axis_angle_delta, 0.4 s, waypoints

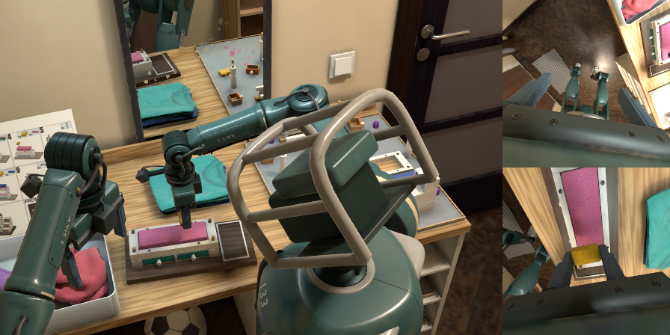R 499 -282 139, -1 0 -100, 66 -75 -1, 43. L 406 95 435, 0 0 -100, 0 -100 0, 110. Base. Camera -135 588 1205, 35 -67 -65, -89 -45 -1

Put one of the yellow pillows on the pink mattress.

right position: 6.9 4.6 -0.3; rotation: -0.02 -0.20 -0.98 2.9; gripper: 3.2
left position: 0.0 0.0 0.0
base: 0.0 0.0 0.0
